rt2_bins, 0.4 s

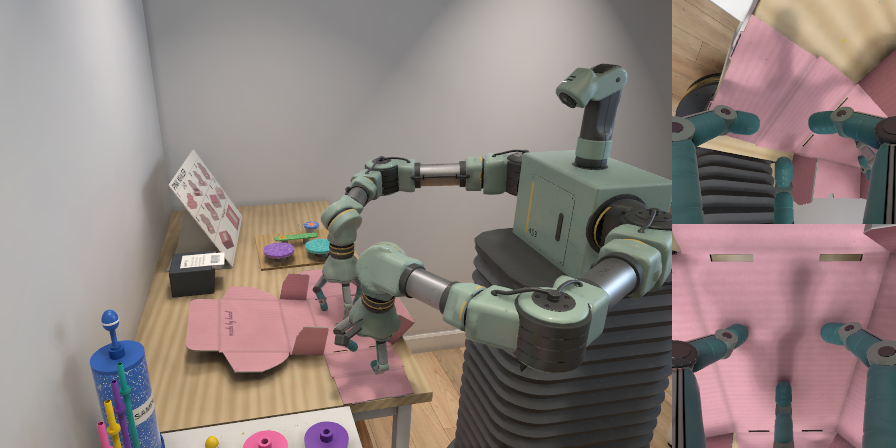R 538 -123 18, -1 0 -100, -89 46 1, 76, tips 0 -45 146, 41 23 147, -40 22 146. L 527 124 65, 1 -29 -96, 91 -40 13, 49, tips 0 32 135, 28 -16 134, -28 -16 133. Base. Camera 726 923 677, -15 -91 -38, -99 17 -1

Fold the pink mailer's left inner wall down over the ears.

0 128 128 128 128 128 128 110 128 128 128 127 128 128 128 128 128 134 124 136 135 154 224 177 128 129 129 126 129 128 130 129 127 128 128 128
